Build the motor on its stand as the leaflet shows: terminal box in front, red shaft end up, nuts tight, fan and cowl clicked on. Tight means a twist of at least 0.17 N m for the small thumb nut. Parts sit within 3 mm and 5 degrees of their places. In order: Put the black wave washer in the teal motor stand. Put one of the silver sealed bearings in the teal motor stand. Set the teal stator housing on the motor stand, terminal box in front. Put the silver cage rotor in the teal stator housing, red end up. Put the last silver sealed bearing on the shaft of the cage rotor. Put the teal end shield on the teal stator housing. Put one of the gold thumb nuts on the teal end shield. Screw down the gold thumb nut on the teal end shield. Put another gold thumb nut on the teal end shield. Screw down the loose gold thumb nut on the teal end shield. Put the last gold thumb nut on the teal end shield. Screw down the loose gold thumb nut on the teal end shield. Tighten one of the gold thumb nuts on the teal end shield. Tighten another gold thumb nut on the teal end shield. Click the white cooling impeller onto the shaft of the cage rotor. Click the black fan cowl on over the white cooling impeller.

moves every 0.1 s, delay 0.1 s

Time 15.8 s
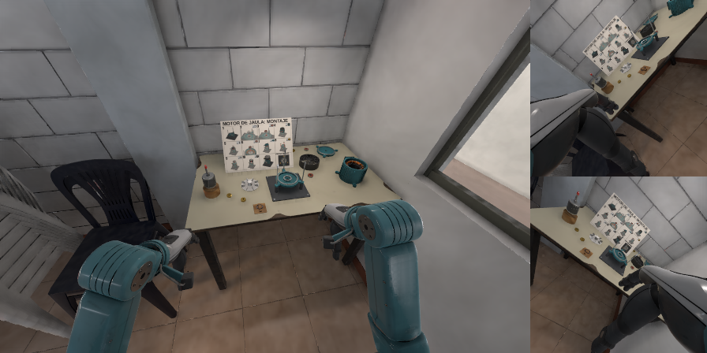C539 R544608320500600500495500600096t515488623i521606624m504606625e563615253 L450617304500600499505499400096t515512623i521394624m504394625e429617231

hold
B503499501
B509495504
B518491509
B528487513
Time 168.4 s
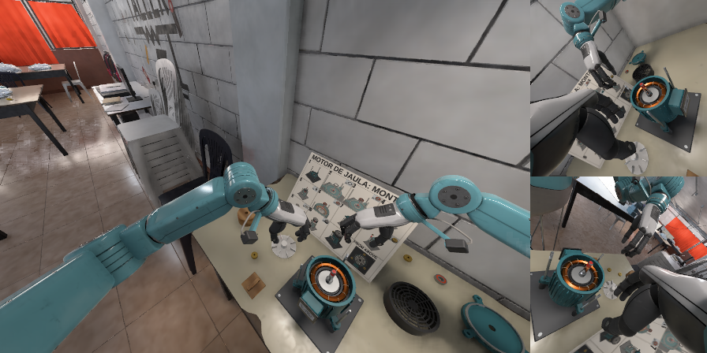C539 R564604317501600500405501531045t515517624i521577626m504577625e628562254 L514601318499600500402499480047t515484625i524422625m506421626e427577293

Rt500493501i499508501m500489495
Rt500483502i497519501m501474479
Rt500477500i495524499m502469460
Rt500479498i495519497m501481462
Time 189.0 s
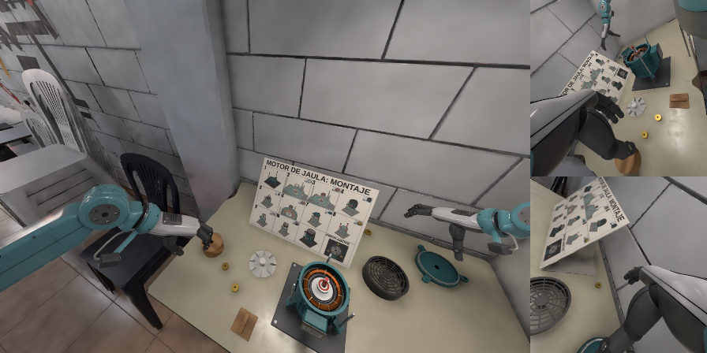C539 R631621328500600500472500596096t515471613i521623613m504623614e638533246 L455611313500600500407500464047t515484625i524422625m506421626e381573258

R524522499500519499500e497498513
R523522498501519499500e495494518
R521521497501518500500e491491525
R518521496500518500500e490493529
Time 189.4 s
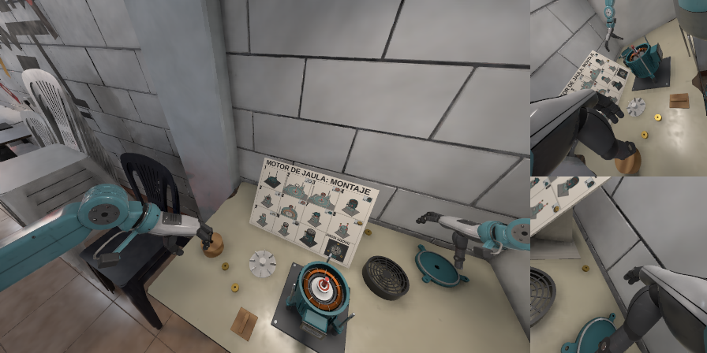C539 R641630327500600500500500600096t515471613i521623613m504623614e637533251 L455610313500600500407500464047t515484625i524422625m506421626e381573258

R520523495500520499500e487494533
R518523494500519499500
R517521494500518500500
R517521493500518500500
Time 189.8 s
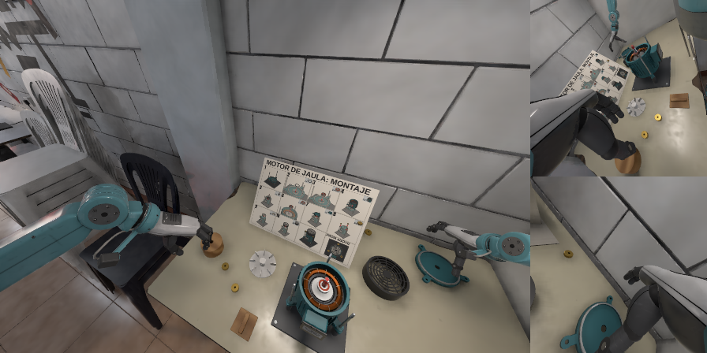C539 R649639325500600500527500596096t515471613i521623613m504623614e632531263 L455610313500600500407500464047t515484625i524422625m506421626e381573258

R516520493500518499500
R513516494500514499500
R509510496500510500500
R505505498500505500500
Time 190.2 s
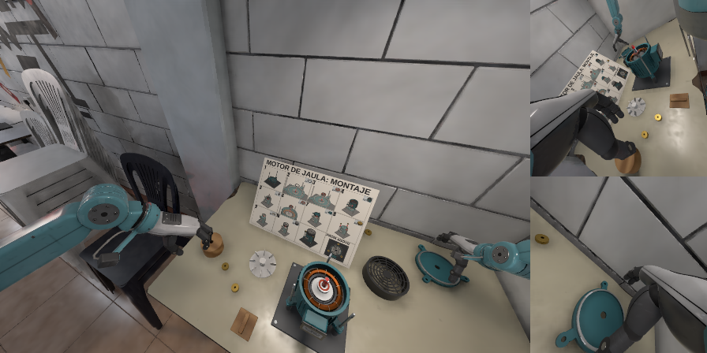C539 R655647323500600500548500588096t515471613i521623613m504623614e628535272 L455611313500600500407500464047t515484625i524422625m506421626e381573258

R502502499
hold
hold
hold
R500501500e504501493
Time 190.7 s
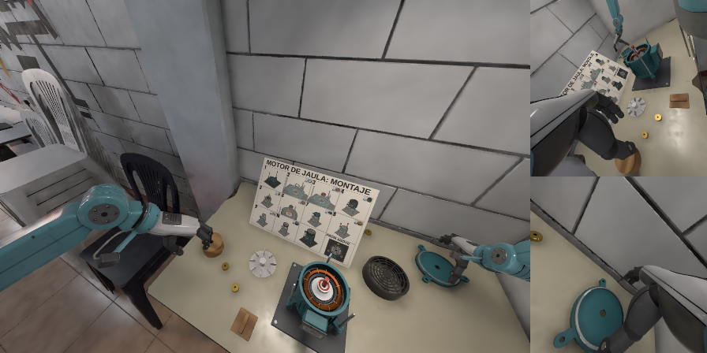C539 R656648322501600500551500586096t515471613i521623613m504623614e627536274 L455610313500600500407500464047t515484625i524422625m506421626e381573258

Re507505490
Re506503490
hold
hold
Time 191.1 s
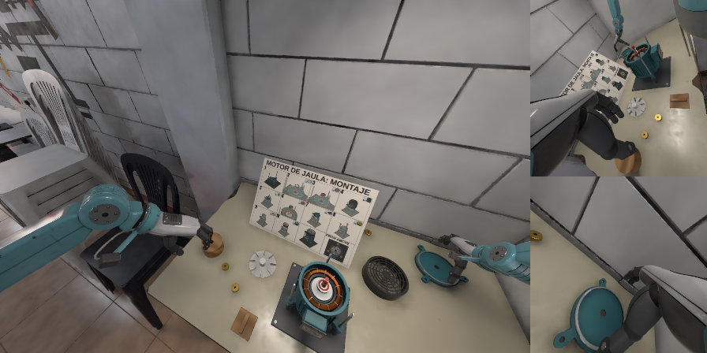C539 R656649322501600500551500586096t515471613i521623613m504623614e629538271 L455611313500600500407500464047t515484625i524422625m506421626e381573258

hold
hold
L500501500
R500499500e500499501 L500504500e500507501
Re500499500 L500509500e501513501
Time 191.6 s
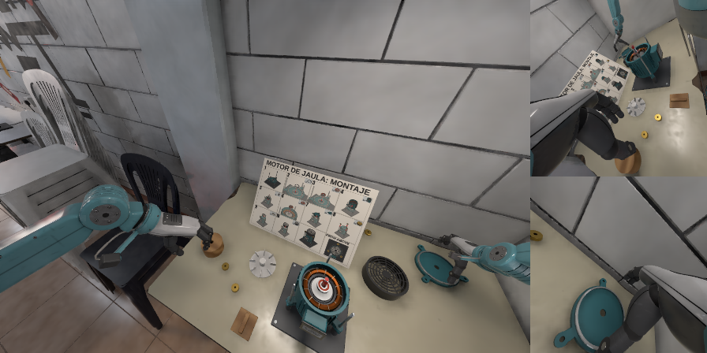C539 R656648322501600500551500586096t515471613i521623613m504623614e629538270 L455611313500600500407500464047t515484625i524422625m506421626e381573258

Re500499500 L500513500e501517501
Re500499499 L500515501e500518501
Re500500499 L500518500e499520502
Re499500499 L500519500e499521502
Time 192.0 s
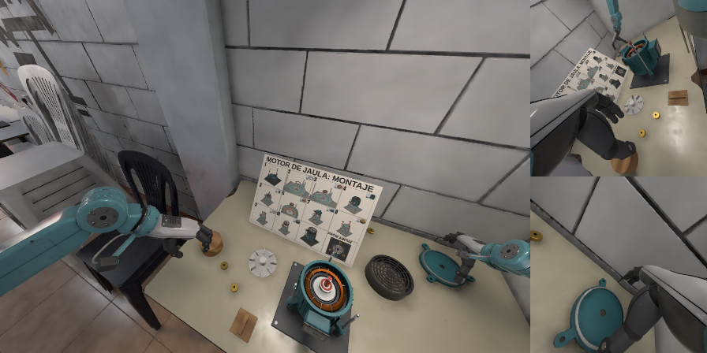C539 R653646321501600500550500587096t515471613i521623613m504623614e628535269 L453615310500600500407500463047t515484625i524422625m506421626e380577254

Re499500499 L500519500e499521502
Re498500499 L500518500e499520502
R500500500e498501500 L500516500e499518502
Re498501500 L500512500e500515501
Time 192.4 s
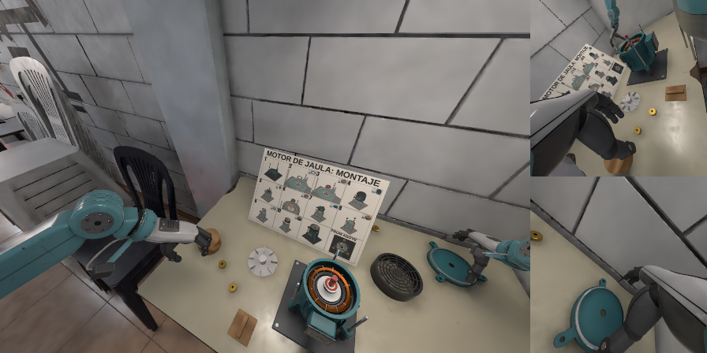C540 R652637315501600500551499586096t515471613i521623613m504623614e625526263 L451614307500600500407500464047t515484625i524422625m506421626e377577252

R500501500e499501500 L500509500e500510500
Re500501500 Le500506500
hold
hold
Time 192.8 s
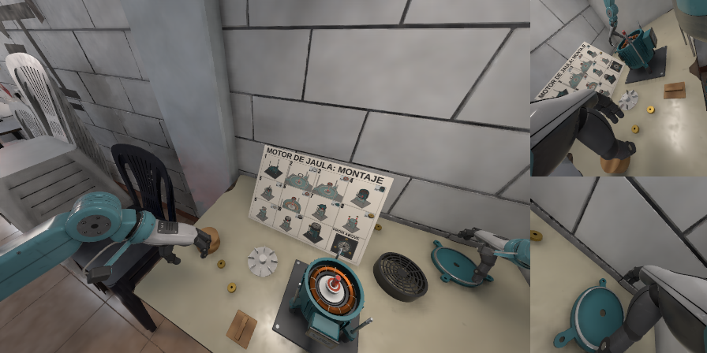C539 R653630317501600500550500587096t515471613i521623613m504623614e626520264 L452610306500600500407500463047t515484625i524422625m506421626e378575252

hold
R500506500499500498500
R501512500499500497500
R501520500499499496500
R502525500499499496500e494519519
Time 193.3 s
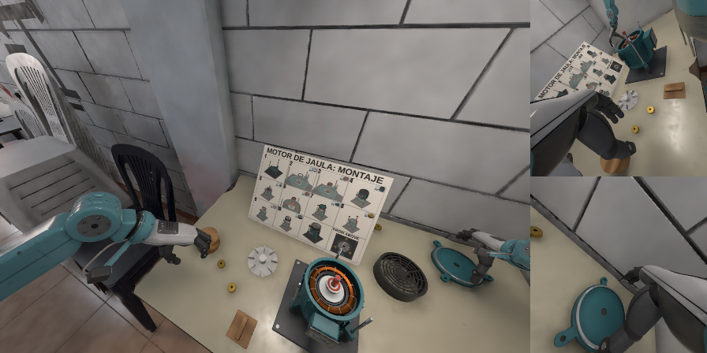C539 R653633317503600499550499587096t515471613i521623613m504623614e625521266 L452610306500600500407500463047t515484625i524422625m506421626e378575252

R501526500499499497500e493522521
R500522500
R500515500
R500509500
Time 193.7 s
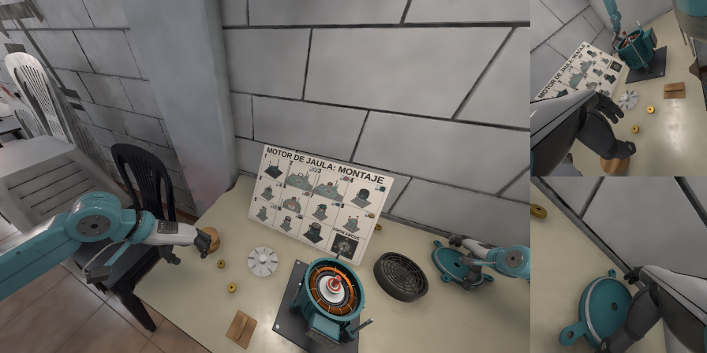C539 R653642316507600498549499587096t515471613i521623613m504623614e623529273 L452610306500600500407500463047t515484625i524422625m506421626e378575252

R500505500
hold
hold
hold
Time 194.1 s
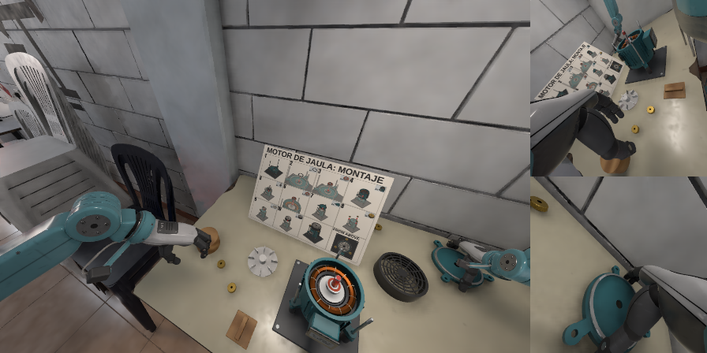C539 R653645316507600498549498587096t515471613i521623613m504623614e624532273 L452610306500600500407500463047t515484625i524422625m506421626e378575252

hold
Rt500504502i500494504m500495504
Rt500508505i500488508m500490508
Rt500509506i500488508m500489508
Rt500500501i500488507m500488507
Rt500498499i500496502m500499500
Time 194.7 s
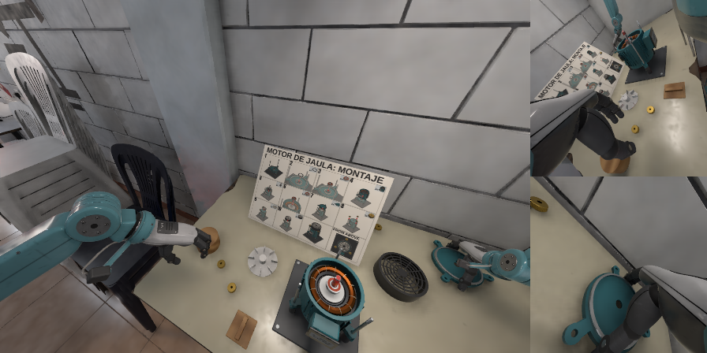C539 R653645317507600498549498587096t515476616i521615619m504615621e624532273 L452610306500600500407500463047t515484625i524422625m506421626e378575252

Rt500500499
Rt500507503i500494502m500497501
Rt500509504
Rt500509504i500493503m500495502
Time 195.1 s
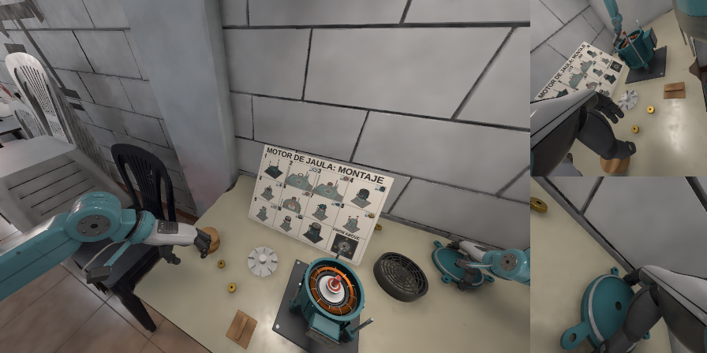C539 R653645317507600499549498587096t515475616i521613620m504614621e624532273 L452610306500600500407500463047t515484625i524422625m506421626e378575252

Ri500492503m500494501
Rt499508503i499490504
Rt499509503i499489504 L500500500
Rm501495502
Rt500510503i499488504
Rt500511504i499487505m501494502
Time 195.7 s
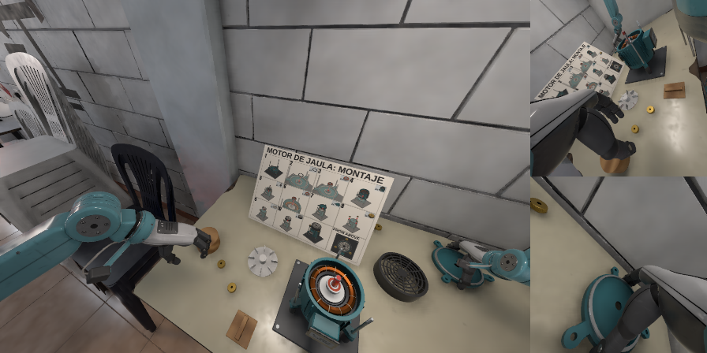C539 R654644317507600499549497587096t516479618i521613620m504612623e624531273 L452610306500600500407500463047t515484625i524422625m506421626e378575252

hold
Rt499512504i499485505m501493501
Rt499514504i499484505
hold
Rt499516505i499484505m501493502
hold
Rt499518505i499482505m501491502
hold
Rt500520505i499481505
Rt500521506i499480506
Rt499522506m501490502
R500502499
R500498499t500525506i498478506m501489502
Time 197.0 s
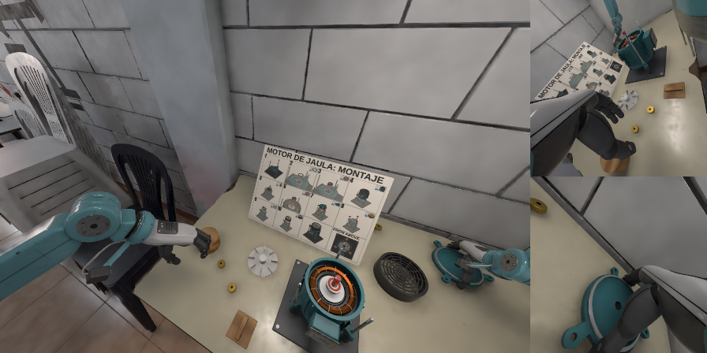C539 R654644317507600499549497587096t516479618i522612621m504611623e624531273 L452610306500600500407500463047t515484625i524422625m506421626e378575252

R499493499
R499483500t500527506i498477506
R499475501
R500477501t500528506i498475506m501488501
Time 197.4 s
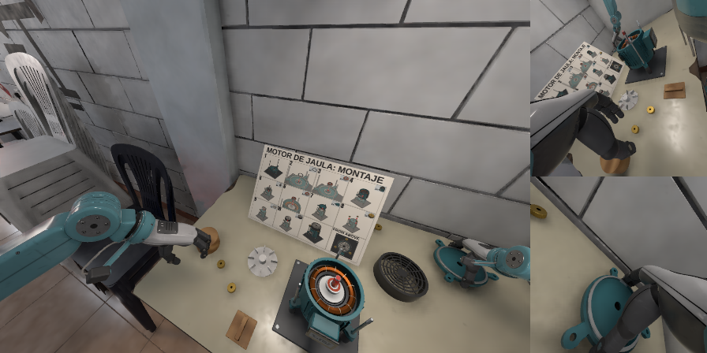C539 R653640316507600498549498587096t516480619i522612621m504611623e623528272 L452610306500600500407500463047t515484625i524422625m506421626e378575252

R501485500
R500493500
hold
R500499500
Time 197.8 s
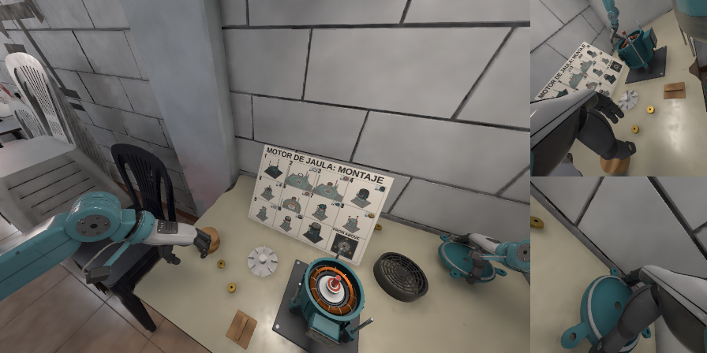C539 R653634316507600498549498587096t516480619i522612621m504611623e622522271 L452610306500600500407500463047t515484625i524422625m506421626e378575252

hold
hold
R500497500e498498503 L500498500
R500490500e495491505 L500491500e501492498
R500481500e494483504 L500482499e502484497
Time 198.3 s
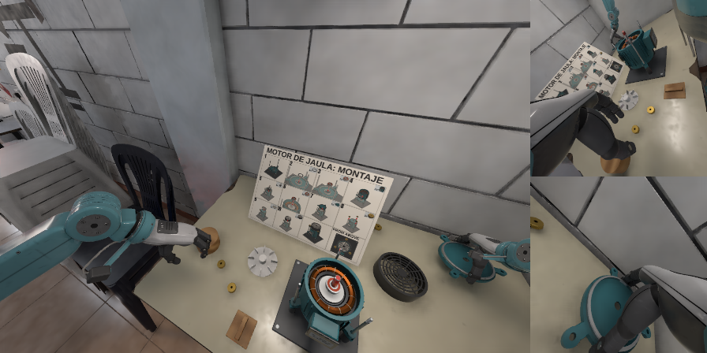C539 R653634316507600498549498587096t516480619i522612621m504611623e622522272 L452609306500600500407500463047t515484625i524422625m506421626e378575252

R500475500e494477502 L500475499e502479497
R500472500e494474501 L500472500e502477498
R500473500e495474500 L500473500e502478499
R500477500t498528506i498474506m502487502e495478501 L500478500e502480498
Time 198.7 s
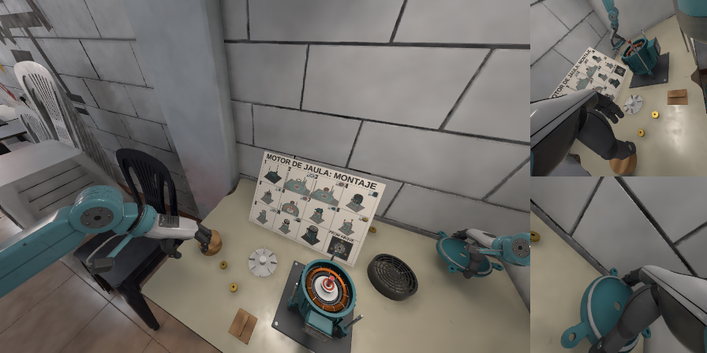C539 R652631319507600498549498587096t516480619i522612621m504611623e618521275 L451607310500600500407500464047t515484625i524422625m506421626e378575255

R500483500e496483502 L500484500e503482497
R499490501e497490503 L500491500e503487496
Re498497503
R500500499
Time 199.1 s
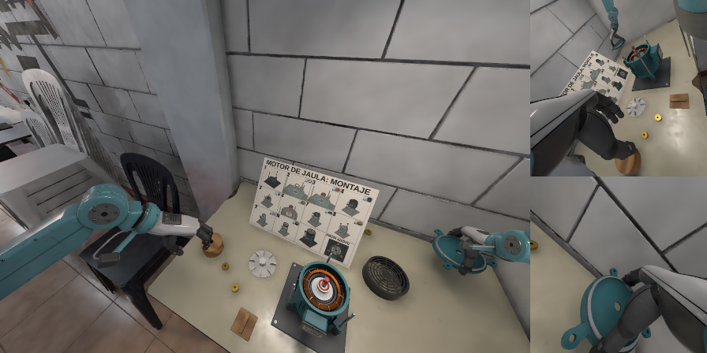C539 R656635322507600498549498587096t515480619i522612621m504611623e621523279 L455610313500600500407500464047t515484625i524422625m506421626e383577258

hold
L499499501
hold
B499501500
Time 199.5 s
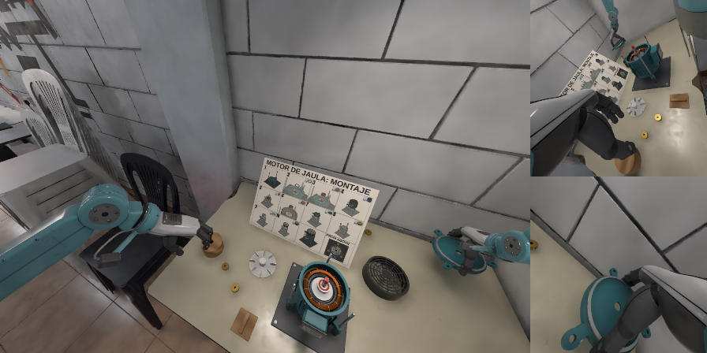C539 R656635322507600498549498587096t515479619i522612621m504611623e621523279 L455611313500600500407500464047t515484625i524422625m506421626e383577257

L500500500 B497509501
Rt500528506i497475506m502488502 B492523501
B487537501
B483547501
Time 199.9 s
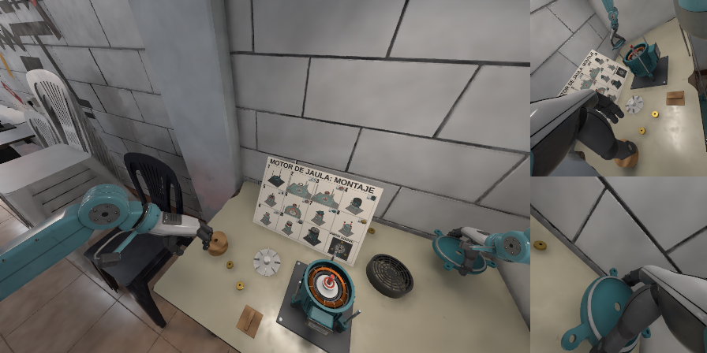C539 R646635317506600498549499587096t515480619i522612621m504611623e612523275 L445610308499600500407499464047t515484625i524422625m506421626e375576252

B482551501
B483549501
B486542501
B490530501
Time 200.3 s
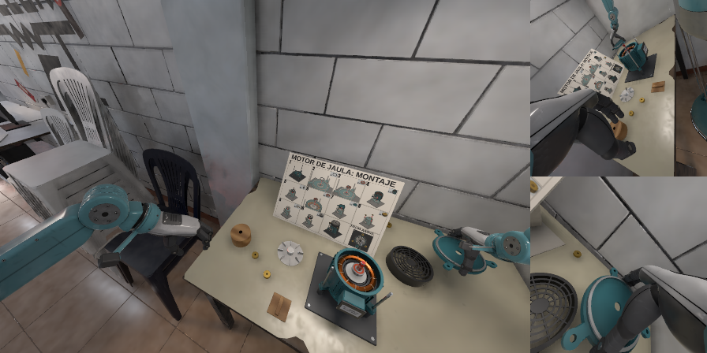C539 R650635320507600498549498587096t515480619i521612621m504611623e617523278 L449611310500600500407500463047t515484625i524422625m506421626e380577254

B495515501
hold
hold
Rt501528506i497474506
